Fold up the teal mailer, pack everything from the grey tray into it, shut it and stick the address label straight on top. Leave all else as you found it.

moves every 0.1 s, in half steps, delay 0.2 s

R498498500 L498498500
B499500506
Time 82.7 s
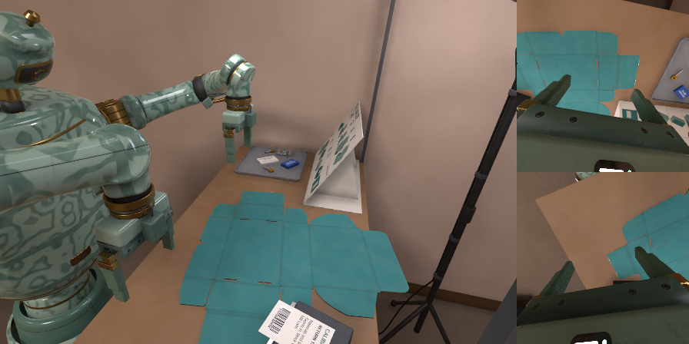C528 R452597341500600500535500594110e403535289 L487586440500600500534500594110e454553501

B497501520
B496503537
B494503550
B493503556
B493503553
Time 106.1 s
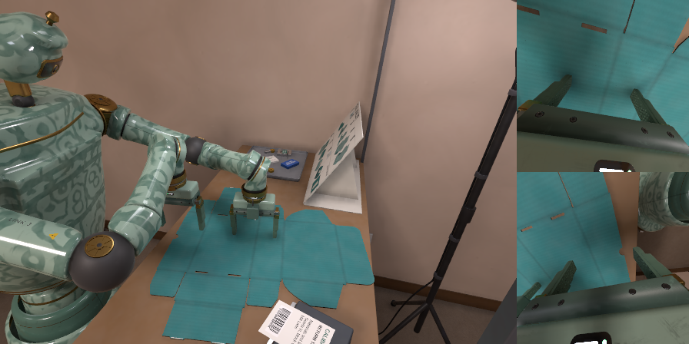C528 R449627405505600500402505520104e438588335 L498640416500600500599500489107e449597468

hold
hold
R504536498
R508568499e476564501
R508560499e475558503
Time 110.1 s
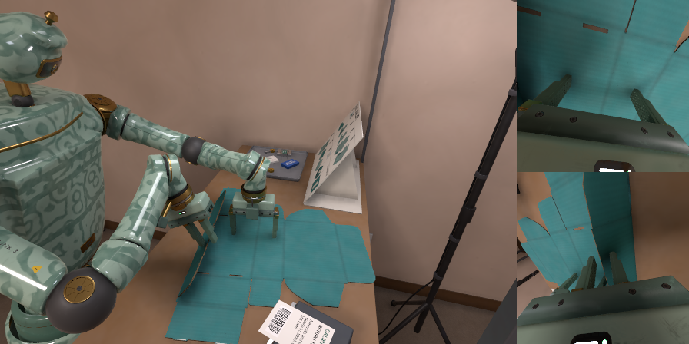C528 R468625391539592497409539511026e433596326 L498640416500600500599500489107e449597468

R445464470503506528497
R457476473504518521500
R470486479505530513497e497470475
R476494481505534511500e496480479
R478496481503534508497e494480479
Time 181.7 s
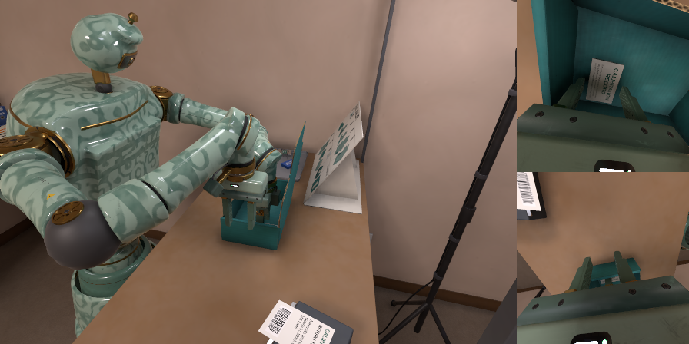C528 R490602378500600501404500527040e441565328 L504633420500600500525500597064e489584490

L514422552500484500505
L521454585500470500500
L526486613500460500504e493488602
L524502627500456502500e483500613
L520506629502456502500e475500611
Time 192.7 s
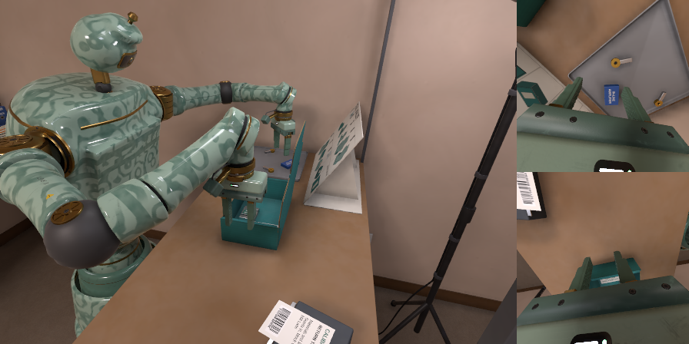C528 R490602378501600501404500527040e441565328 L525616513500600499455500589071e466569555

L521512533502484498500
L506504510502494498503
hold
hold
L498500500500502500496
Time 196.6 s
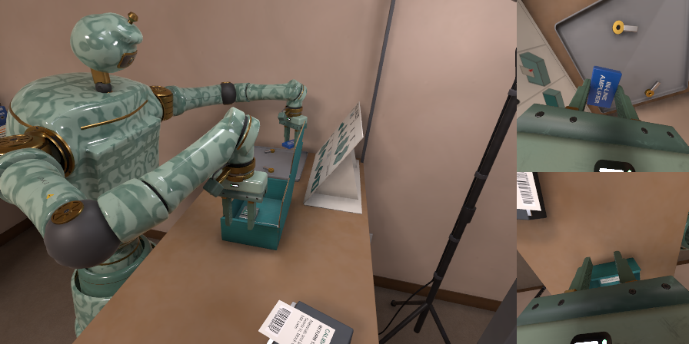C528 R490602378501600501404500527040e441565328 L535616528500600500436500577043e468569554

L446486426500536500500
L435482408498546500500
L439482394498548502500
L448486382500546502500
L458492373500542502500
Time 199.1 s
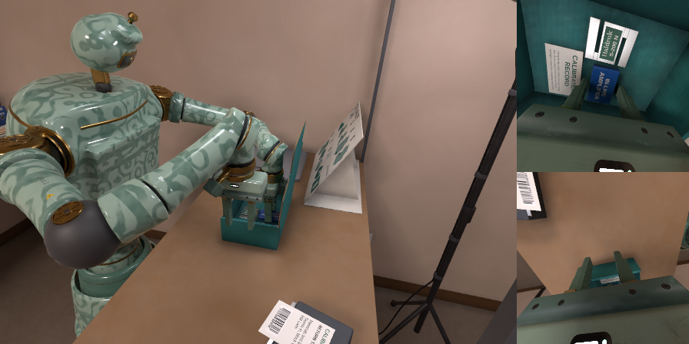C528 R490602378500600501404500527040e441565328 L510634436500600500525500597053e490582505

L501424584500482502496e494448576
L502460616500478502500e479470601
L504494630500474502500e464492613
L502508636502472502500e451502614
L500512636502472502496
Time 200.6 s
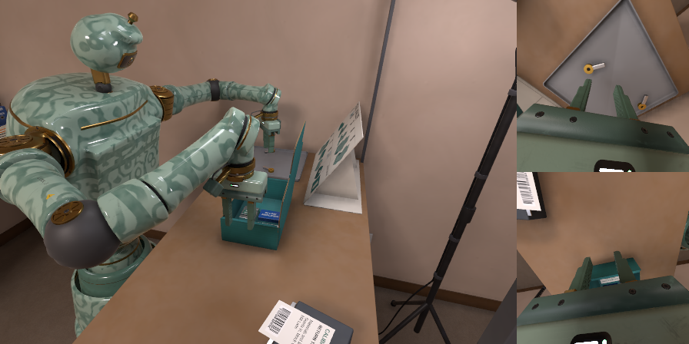C528 R490602378501600501404500527040e441565328 L511619526500600500463500593041e450568566

L500506612502478500500
L502504578502484500500
L501502540
hold
L500500500
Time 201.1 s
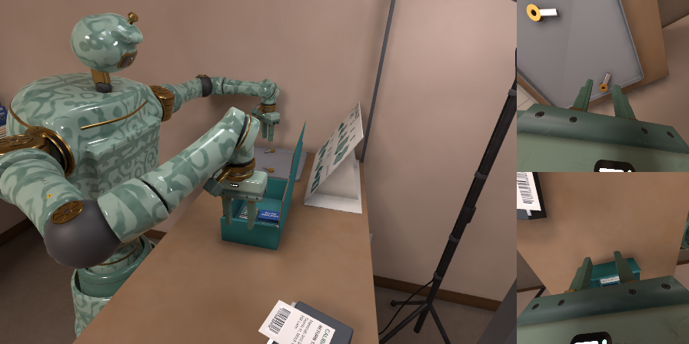C528 R490602378501600501404500527040e441565328 L511621558500600499443500582036e440565571

hold
L500504500500498500500
L498530500
L498556498
L502568498
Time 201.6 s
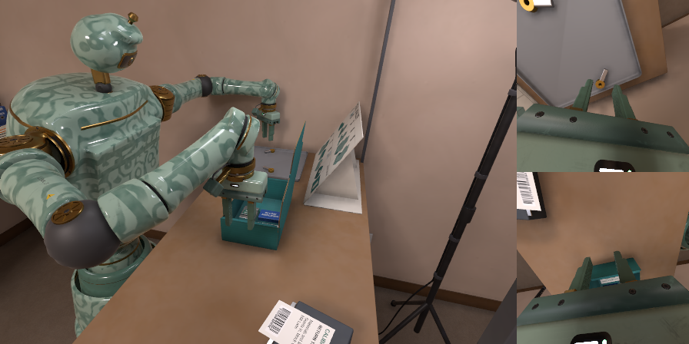C528 R490602378500600501404500527040e441565328 L511622559500600500442500581036e440565571

L502566498
L500548498
L498524500
L498510500
hold
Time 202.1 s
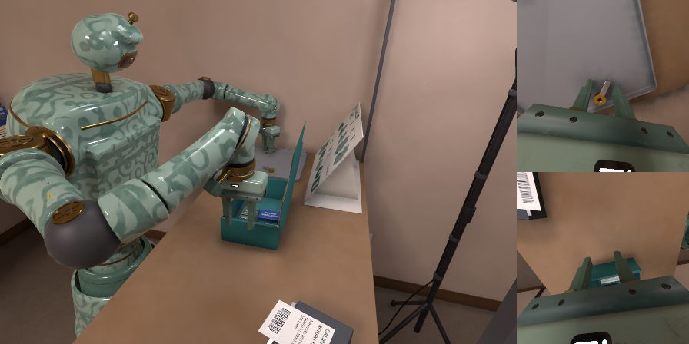C528 R490602378500600501404500527040e441565328 L512638559499600500442500581036e442568570

hold
L500500500500500500464
hold
hold
hold
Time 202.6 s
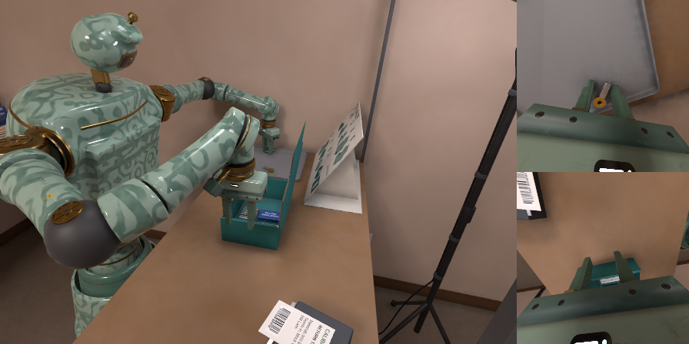C528 R490602378501600501404500527040e441565328 L511640559500600500442500581016e442568570

L498492500
L500454500
L502414498
L498396500
L498404500
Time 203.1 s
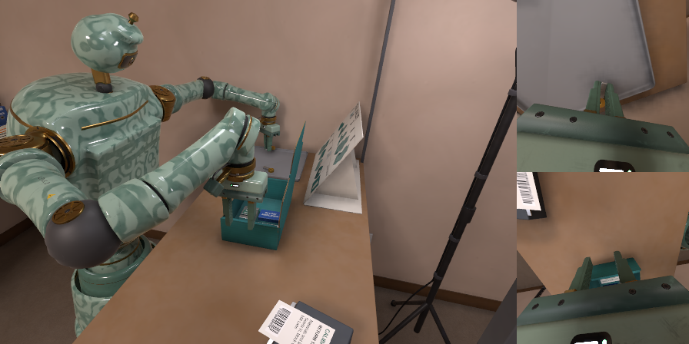C528 R490602378500600501404500527040e441565328 L512630559500600500442500581010e441566571

L498442500
hold
hold
L500498500
L498498494500502500500
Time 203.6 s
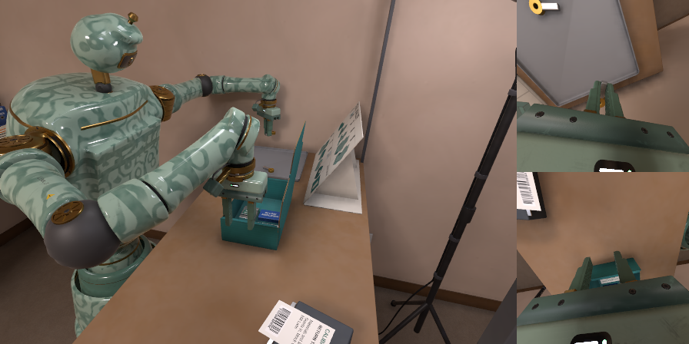C528 R490602378500600501404500527040e441565328 L511617559500600500442500581010e440565571

L495498468500508500500
L490496434500516500500
L483496400500524500500
L476498377500530500500
L476494367500532500500
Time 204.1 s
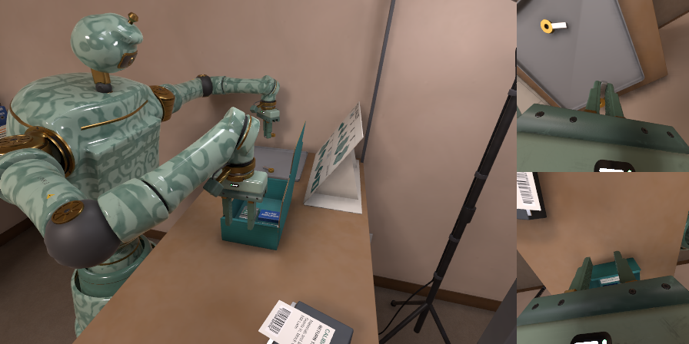C528 R490602378500600501404500527040e441565328 L510617549500600500449500586010e441565571

L478490369498534500500e551508476
L476490371498534502500
L474488369498534500500
L476494367498532500500
L480496367498532500500
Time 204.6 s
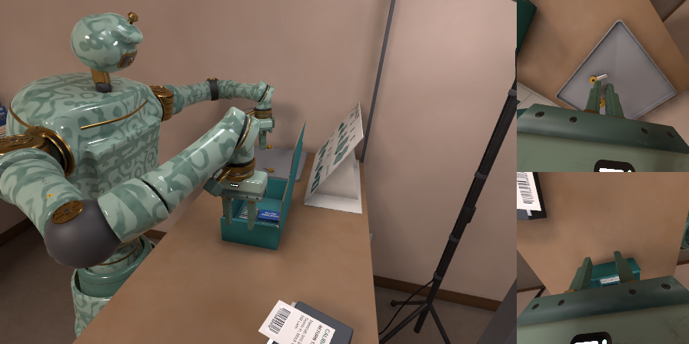C528 R490602378500600501404500527040e441565328 L504615513500600501479499598010e452568565

L480498365500534500500
L478498367500534500500
L478502371498534500500
L482514380498534500500
L487558410498524500500
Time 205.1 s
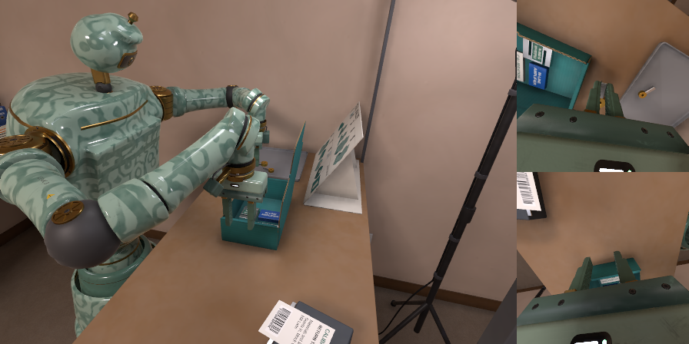C528 R490602378500600501404500527040e441565328 L498615476500600501510499599010e474571546

L492600444498510500500
L497602476e493578480
L500580496
L502550502
L502528504500500500515
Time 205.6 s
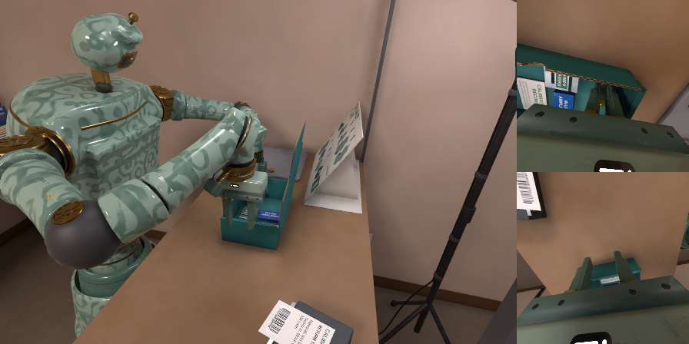C528 R490602378500600501404500527040e441565328 L495634458500600500525500597010e483584529

L500512502500500500510
hold
hold
L500496502
L500484500
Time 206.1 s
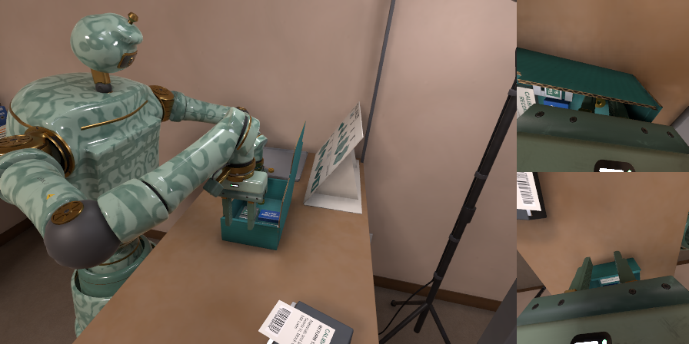C528 R490602378501600501404500527040e441565328 L496640459500600500525500597020e481589529

L500464498
L500430498
L500402506500502500505
L505404536500508500500
L512426572500514500500e476460557
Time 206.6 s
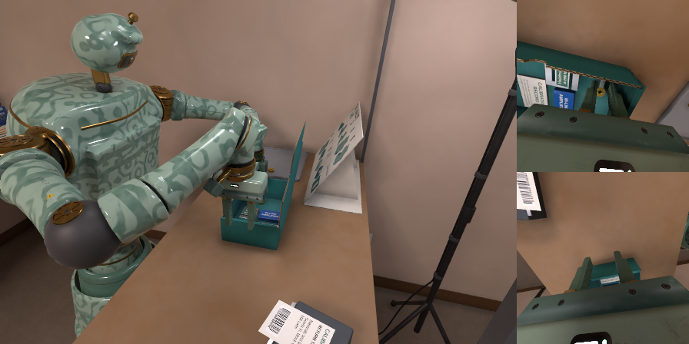C528 R490602378500600501404500527040e441565328 L496628459500600500525500597023e483583529

L519468601500520502500e454492577
L526506615502524502504
L530520625502526500500
L530522625500526500503
L528518627500526500500
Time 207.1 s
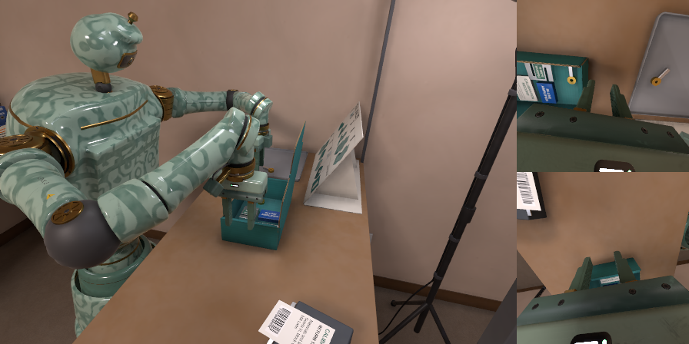C528 R490602378500600501404500527040e441565328 L501618482500600500541500591029e474575545

L526512623502526500500
L521508601502520498500
L514508578502514498500
L507504542502508500500
L500500512502504500505
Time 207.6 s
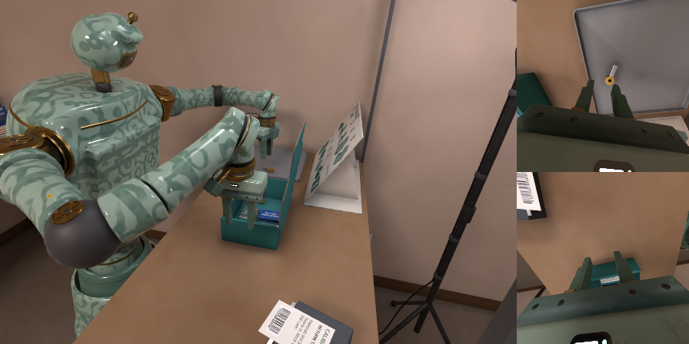C528 R490602378501600501404500527040e441565328 L509622514500600499560500580032e456574562

hold
L498498500500500500497
hold
L500500500
hold
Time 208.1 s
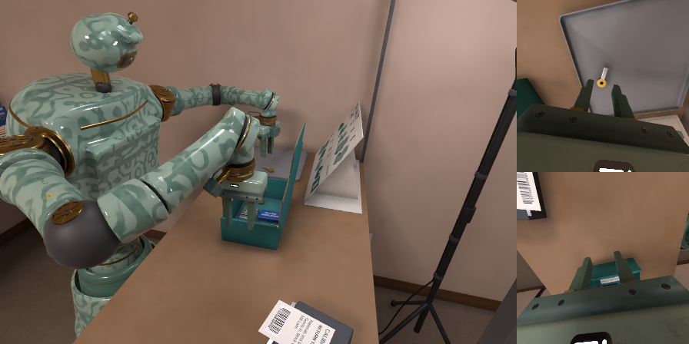C528 R490602378500600501404500527040e441565328 L509622517500600500563500578034e454573564

hold
hold
L498526498500504500500
L498554498500506500500
L502564502500506500500
L504560506500506498500
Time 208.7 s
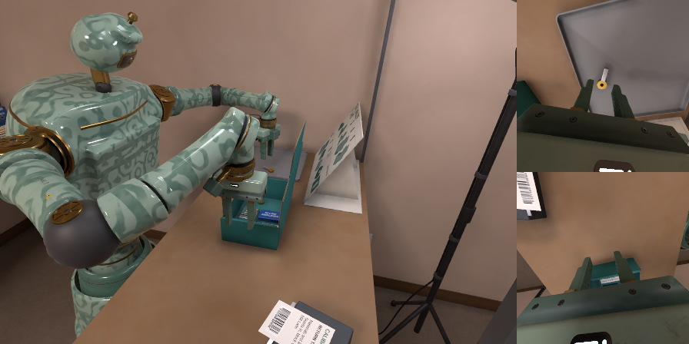C528 R490602378501600501404500527040e441565328 L509627517500600500564500577034e454574564

L500546504
L498526502
L498510500
hold
hold
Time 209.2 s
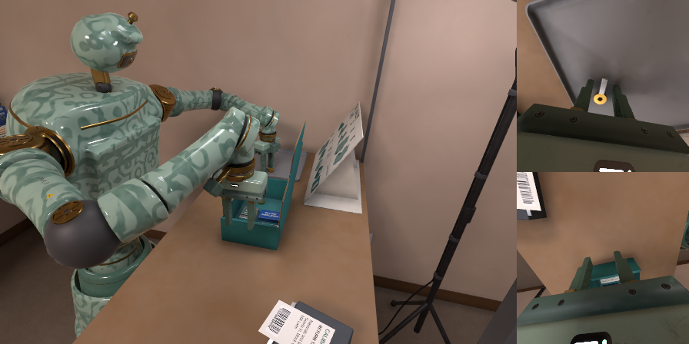C528 R490602378501600501404500527040e441565328 L510639518500600500567500575034e454578563

L500498500500500500466
hold
L498500500
hold
L498492500
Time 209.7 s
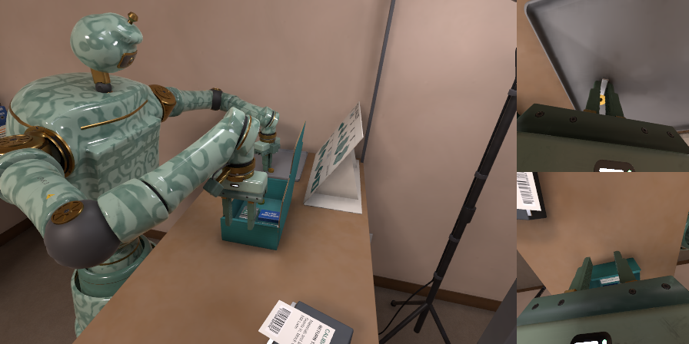C528 R490602378500600501404500527040e441565328 L510639518500600500567500575010e454578563

L500454498
L500414498
L500396502
L500402506
L500438504
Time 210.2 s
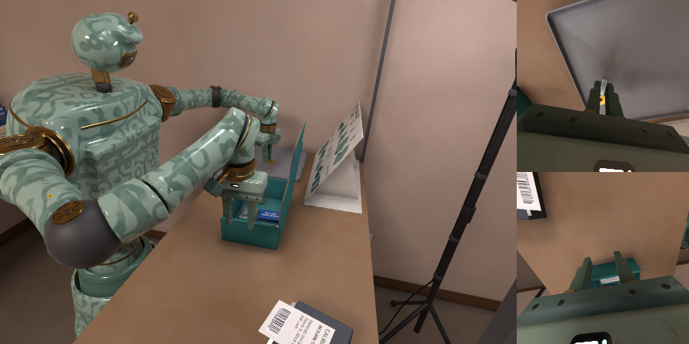C528 R490602378500600501404500527040e441565328 L509627517501600500566500575010e454575564

L500480502
hold
hold
L501496470500494500500
L502492434500486500500
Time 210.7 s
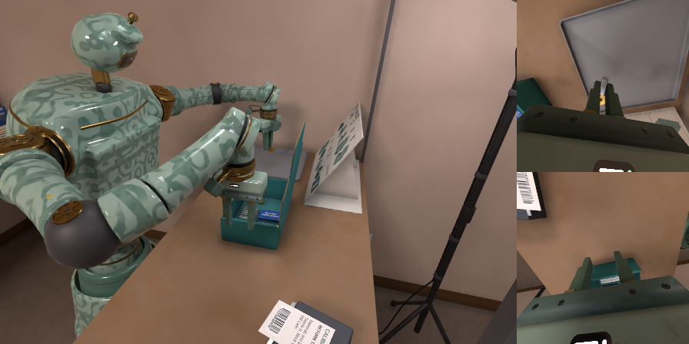C528 R490602378500600501404500527040e441565328 L510616518500600500567500575010e454572564

L505490406500480500500
L506490388500476500500
L508492380500474500500
L508494374498474500500
L504496378498474498500
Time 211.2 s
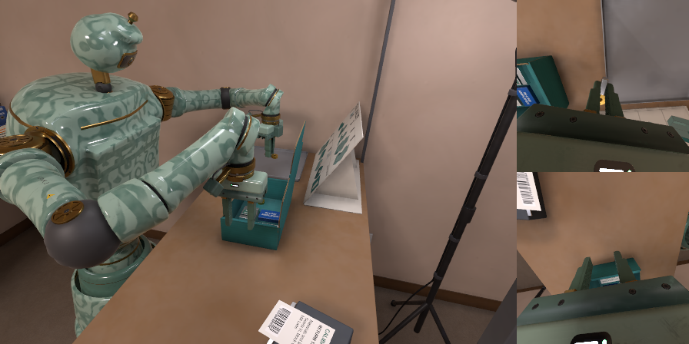C528 R490602378500600501404500527040e441565328 L512615492500600501551500586010e471575549

L502498380500472498500
L502510384498472500500
L505530392498474500500e537520413
L502566426498484498500
L495594466
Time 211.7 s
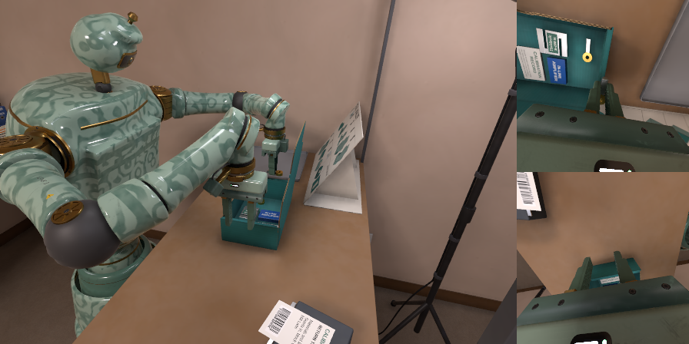C528 R490602378501600501404500527040e441565328 L513616462500600501529499596010e484573530

L496590490
L500568498
L500544500
L500524502500500500515
L500510502500500500510
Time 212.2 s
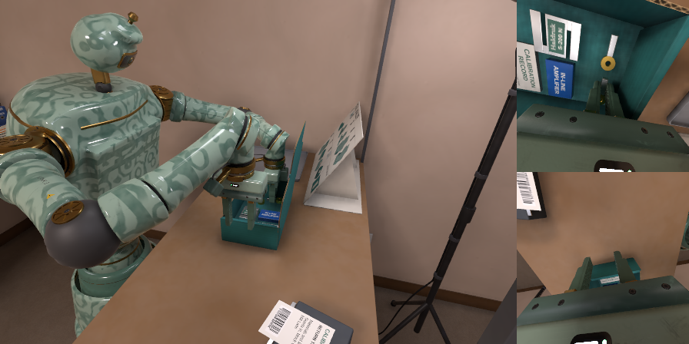C528 R490602378501600501404500527040e441565328 L513637454500600500525500597010e485587521

hold
hold
L500496502
L498482502
L498462500
L498434498
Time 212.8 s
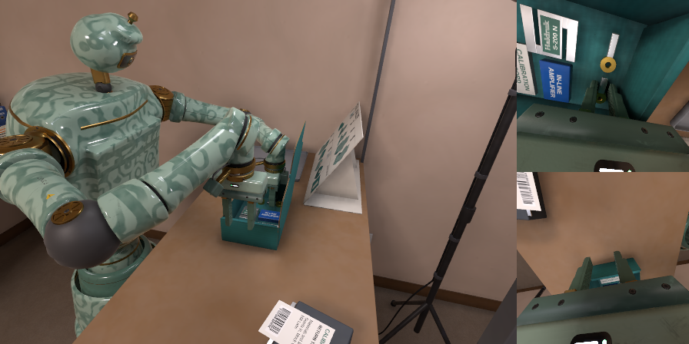C528 R490602378500600501404500527040e441565328 L513638455500600500525500597020e484588521

L498408500500500500504
L497406516500506500500e506446512
L499416530500514500500e499456522
L501442536500528502500
L503468534500540502504
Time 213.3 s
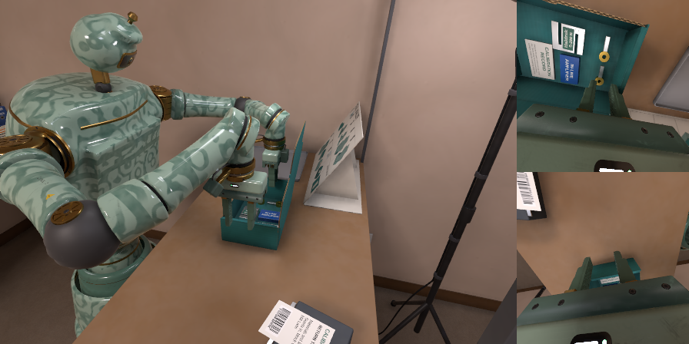C528 R490602378500600501404500527040e441565328 L513618457501600500528500596024e487577523

L503480536502546500500
L503482540502546500503
L505482544500546500500
L505484546500546500504
L503488546502546500500e485510528
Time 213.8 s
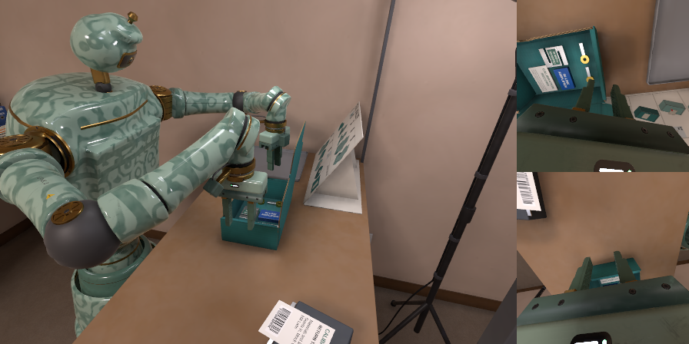C528 R490602378500600501404500527040e441565328 L514609467500600500563500578031e484573530

L501490548502546500503e485512526
L502490550500546500500e481504531
L501490548500544500500e481492533
L499490538500536500500
L501492526502526500500
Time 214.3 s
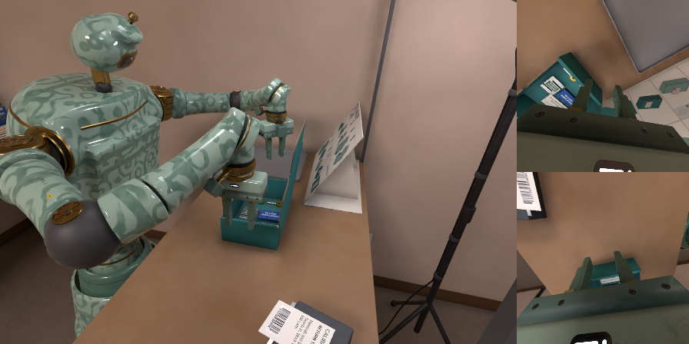C528 R490602378501600501404500527040e441565328 L515606480501600499591500543038e479575538

L500494514502514500500
L498498504500504500505
hold
L500500500
L500500500500500500497
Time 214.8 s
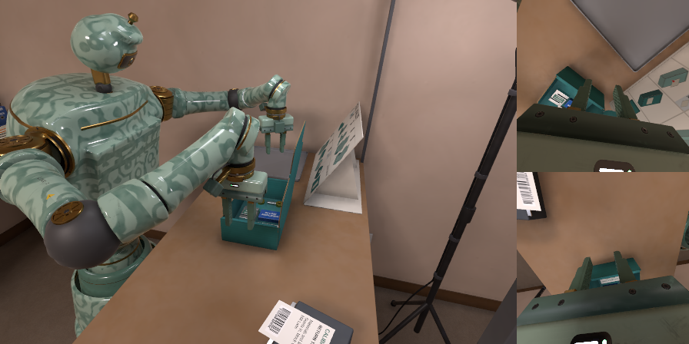C528 R490602378501600501404500527040e441565328 L515605485501600500596500527043e477574542

hold
L498498500
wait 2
R498498500
R496488500e494476500 L498488502e496476504
R496472500498500498500e488446500 L498472502e490448506
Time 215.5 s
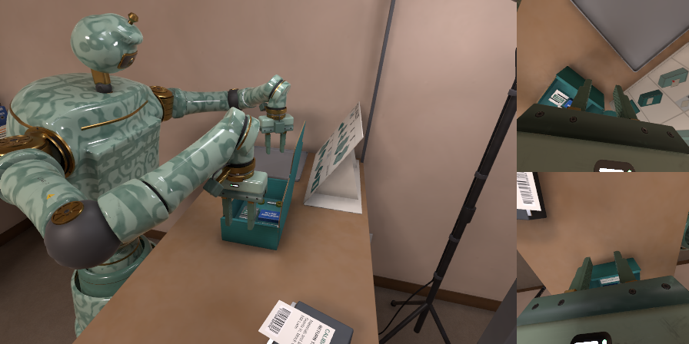C528 R490602378500600501404500527040e441565328 L515605485500600500596500527040e477574542

R496456500e484428504 L496456502e488432504
R496448500e484424506 L496450500e488430502
R498450500e486434508 L498452500e490438500
R500458500e488448508 L500458500e490448498
R498462502e488452508 L498462500500500498500e490454498
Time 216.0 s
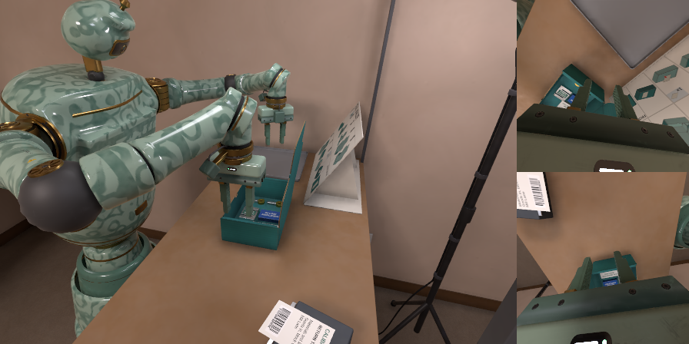C528 R490592378501600500404501527040e438551329 L515595485501600500596500527040e475560543

R498460500e488450508 L498458500e490450498
R500460500e490454508 L498460500500500500500e492452496
R500464500e490458508 L500464500e494456494
R500466500e490460508 L500468500e492458494
R500464500e490456508 L500464500e492452494
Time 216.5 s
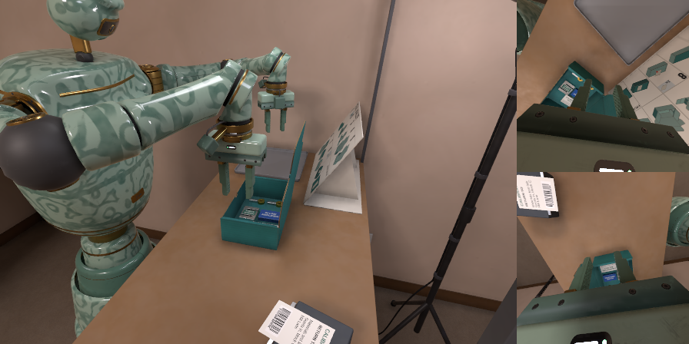C528 R490581378501600500404501527040e435537332 L515584485501600500596499527040e472546542

R498470500e492458508 L500468500500500500500e492454494
R500482498e494470506 L500480500e494468496
R502496500502500502500 L500496500e498486498
hold
R500498500500500500500
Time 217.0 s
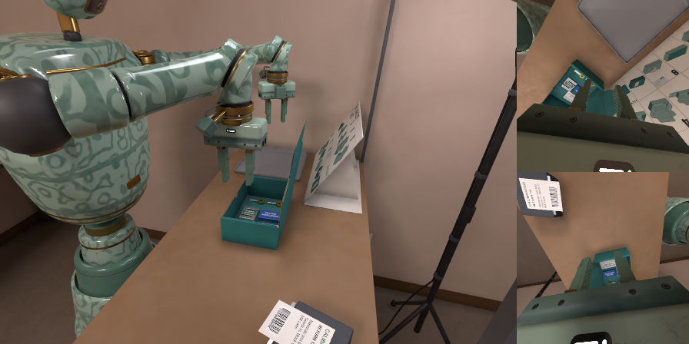C528 R490574378501600500404501527040e433526334 L515577485500600500596500527040e470535541

L498496500500500500500
hold
R508502504504500500504 L506498496498504500500
R530510513512500500500 L522502485490512502500
R549514520520500497500 L537504473482522505505
